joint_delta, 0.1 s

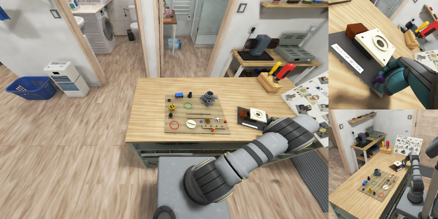R joints 64 56 -4 63 38 43 -68, 360 -494 30, -9 5 -99, 93 -36 -10, 19, tips 12 24 104, 19 56 105, 4 56 106. Torso joints 594. Base. Head 0 53. Camera 14 157 678, 60 0 -80, 0 -100 0

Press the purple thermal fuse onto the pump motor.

R494474491499491524519501t500500500i500500500m500500500 B500500500 E501500
